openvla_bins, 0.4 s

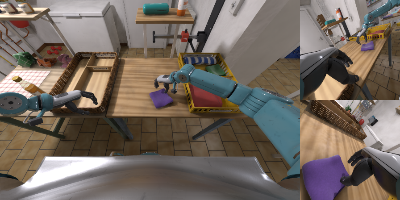R 73 -73 659, -3 51 86, -76 -57 31, 51, tips 15 14 124, 21 80 125, 4 80 125. L -282 34 476, 40 52 76, -51 81 -29, 41, tips 15 -19 125, 21 -75 125, 4 -75 125. Base. Head 0 57. Camera 582, 0 -54 -84

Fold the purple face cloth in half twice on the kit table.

134 134 121 125 105 89 144 128 126 128 128 130 128 128 128 128 128 128 128 128 128 128 109 128 128 128 128 128 128 128 128 128 128 128 128 128 128
